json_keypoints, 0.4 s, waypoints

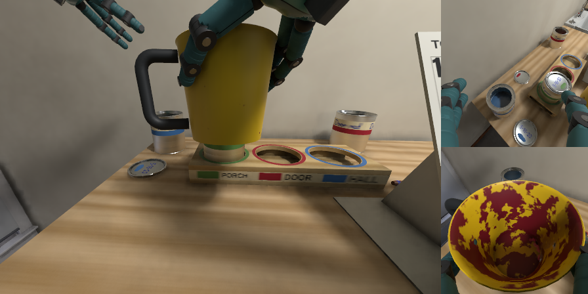R 403 140 220, 35 66 -66, 87 -48 -3, 112, tips 0 -62 146, 12 71 147, -12 64 146. L 476 430 314, 72 -33 -61, -42 -91 0, 126, tips 0 75 145, 12 -74 147, -12 -74 147. Base. Head 28 22. Camera 190 44 214, 82 44 -37, 47 -88 0
{"right": {"points": [361.2, 60.2, 299.2, 344.9, 171.8, 221.5, 460.3, 107.8, 217.6], "thumb": [0.0, -61.9, 146.1], "index": [11.5, 70.9, 146.8], "middle": [-11.5, 63.6, 146.2]}, "left": {"points": [390.1, 470.1, 387.4, 445.0, 363.8, 313.7, 507.0, 496.1, 314.1], "thumb": [0.0, 75.1, 145.5], "index": [11.5, -74.1, 146.5], "middle": [-11.5, -74.1, 146.5]}, "base": [0.0, 0.0, 0.000], "head": [0.490, 0.384]}

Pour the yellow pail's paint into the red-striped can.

{"right": {"points": [325.6, 99.2, 244.4, 292.3, 201.8, 165.6, 405.2, 169.8, 163.6], "thumb": [0.0, -28.7, 145.2], "index": [11.5, 58.4, 150.8], "middle": [-11.5, 33.5, 147.4]}, "left": {"points": [389.9, 469.9, 387.6, 444.8, 363.7, 313.9, 506.9, 495.9, 314.3]}, "base": [0.1, -0.2, 0.000]}
